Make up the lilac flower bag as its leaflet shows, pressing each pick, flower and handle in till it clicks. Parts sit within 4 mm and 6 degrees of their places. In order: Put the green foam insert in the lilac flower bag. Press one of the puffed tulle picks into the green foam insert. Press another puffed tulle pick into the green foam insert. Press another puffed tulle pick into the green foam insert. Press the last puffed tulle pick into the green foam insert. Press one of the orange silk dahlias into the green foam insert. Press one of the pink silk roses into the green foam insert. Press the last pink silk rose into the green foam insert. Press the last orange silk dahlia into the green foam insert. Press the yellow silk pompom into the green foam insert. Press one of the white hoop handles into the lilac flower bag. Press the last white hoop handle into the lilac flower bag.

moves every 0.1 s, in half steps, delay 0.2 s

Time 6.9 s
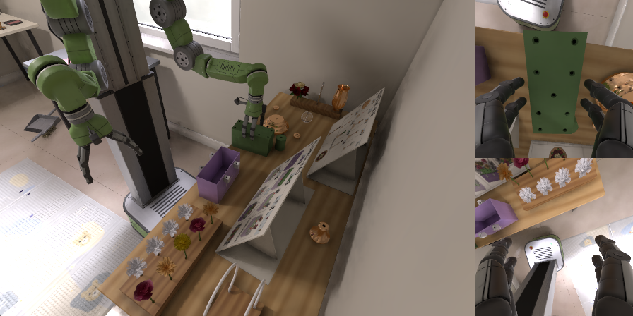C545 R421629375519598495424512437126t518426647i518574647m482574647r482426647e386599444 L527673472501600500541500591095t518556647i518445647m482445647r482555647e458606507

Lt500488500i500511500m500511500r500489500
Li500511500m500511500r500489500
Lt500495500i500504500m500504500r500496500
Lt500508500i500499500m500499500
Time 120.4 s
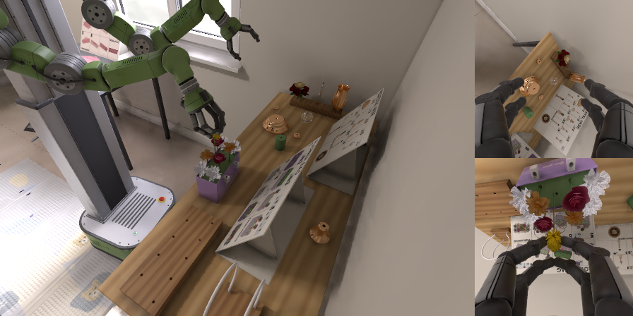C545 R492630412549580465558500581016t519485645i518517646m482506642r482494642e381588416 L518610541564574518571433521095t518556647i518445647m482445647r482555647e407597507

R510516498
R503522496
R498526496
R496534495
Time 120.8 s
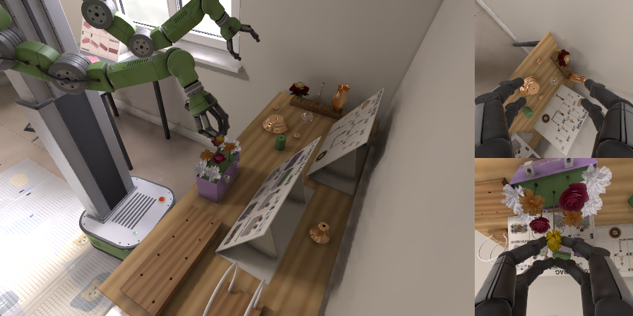C545 R495633413549580465559500581016t519485645i518517646m482506642r482494642e384588416 L518610541564574518571433521095t518556647i518445647m482445647r482555647e407597507

R494542496
R496540495
R496534495
R496524497
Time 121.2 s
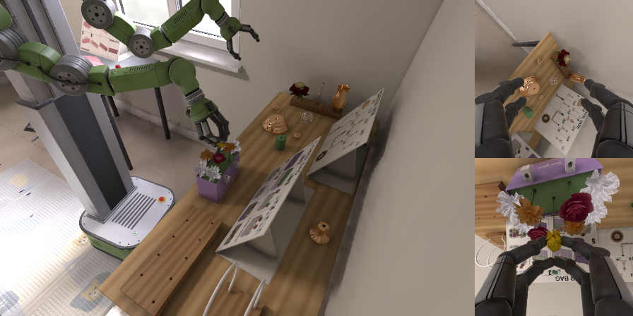C545 R495641412549580465559500581016t519485645i518517646m482506642r482494642e384590416 L518610541564574518571433521095t518556647i518445647m482445647r482555647e407597507

R496520495
R496516495
hold
hold
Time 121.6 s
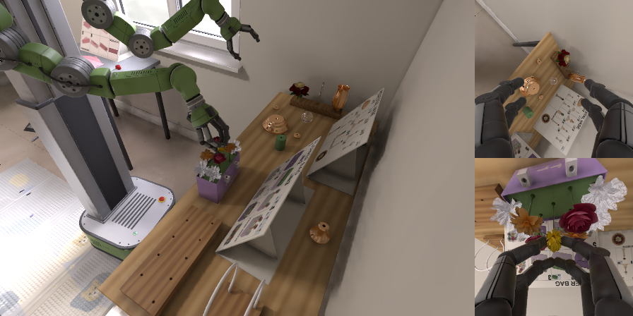C545 R495644412549580465558500581016t519485645i518517646m482506642r482494642e385591416 L518610541564574518571433521095t518556647i518445647m482445647r482555647e407597507

hold
hold
R496508495t500507497i500489496m500496498r500505498
R496506495t500499500i500499500m500499500r500501500
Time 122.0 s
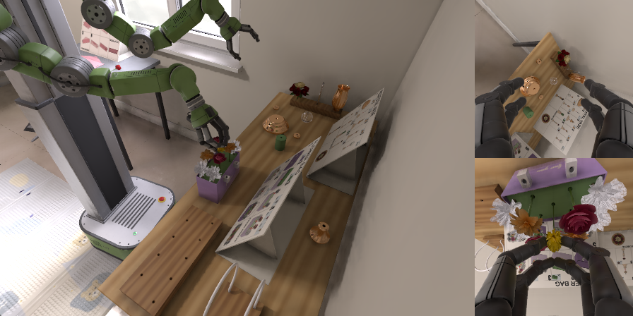C545 R495645413549580465558500581016t518485645i518517645m482506642r482494642e385591416 L518610541564574518571433521095t518556647i518445647m482445647r482555647e407597507

Ri500501500m500501500r500499500
Rt500499500i500501500m500501500r500498500
Rt500499500i500502500m500502500r500498500
Rt500498500i500502500m500503500r500497500
Rt500491500i500509500m500514502r500487502
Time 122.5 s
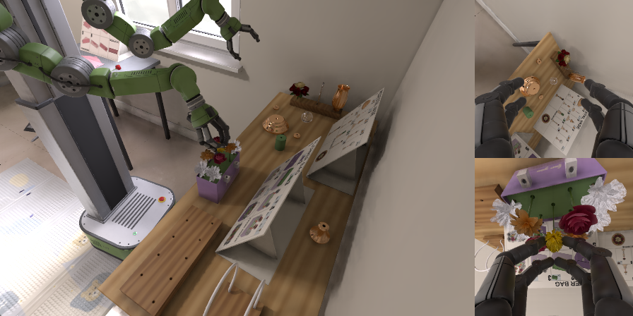C545 R495645413549580465558500581023t518481646i518520646m482508642r482492642e385591416 L518610541564574518571433521095t518556647i518445647m482445647r482555647e407597507

Rt500487500i500513500m500518503r500482503
Rm500516503r500484503
Rt500497500i500504500m500510502r500489502
Ri500498500m500505501
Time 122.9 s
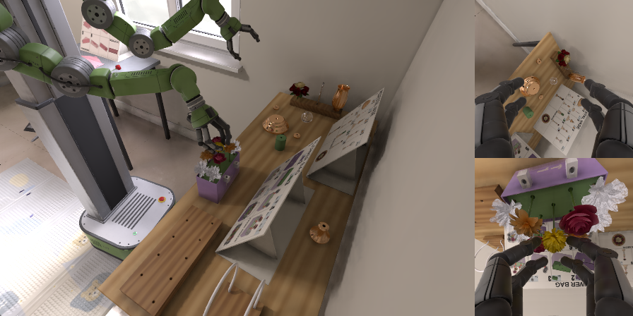C545 R495645412549580465558500581043t518471646i518530646m482522645r482479645e385591416 L518610541564574518571433521095t518556647i518445647m482445647r482555647e407597507

R496498495t500502501m500503501r500497501
R496482495r500498501
R494464492500502500500
R484458481504508498500
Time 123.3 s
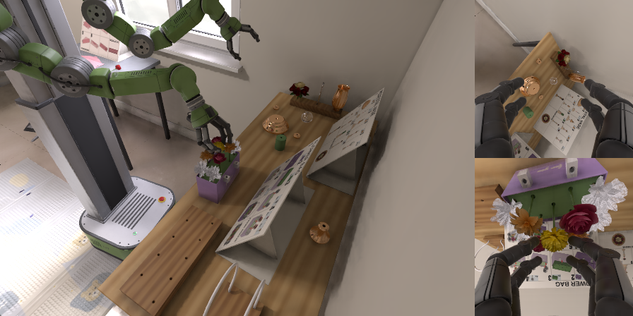C545 R495643412549580465558500581043t518470647i518530646m482529647r482471646e384590416 L518610541564574518571433521095t518556647i518445647m482445647r482555647e407597507

R471466465508518498500
R455484442513528499500
R442500423516538497500
R433510414518544496500
